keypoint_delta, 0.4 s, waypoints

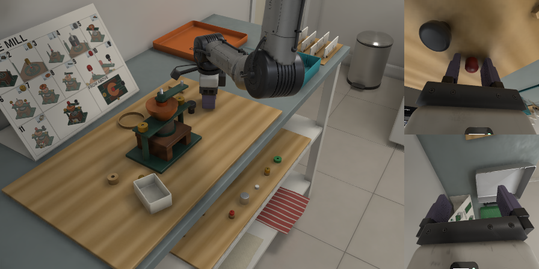R -496 301 600, 0 100 0, 85 0 -53, 94. L 20 648 1033, 0 100 0, 9 0 100, 43. Base. Camera 1526, 0 60 80, 100 0 0

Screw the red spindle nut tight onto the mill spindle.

R500500500 L500500501497500469502499527 B500500500
